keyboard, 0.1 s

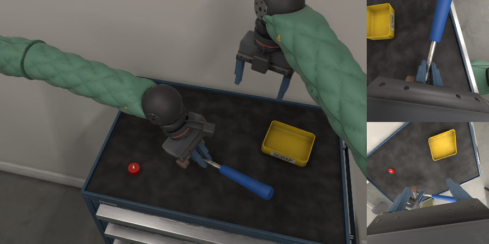R 173 547 557, 0 100 0, 87 0 -50, 92. L 53 725 474, 47 87 -11, -61 24 -76, 10. Camera 817, 0 77 64, 100 0 0

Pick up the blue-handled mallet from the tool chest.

R> a5 f1 s1 e3 x5 L> a1 r1 i1 e2 l3 x10
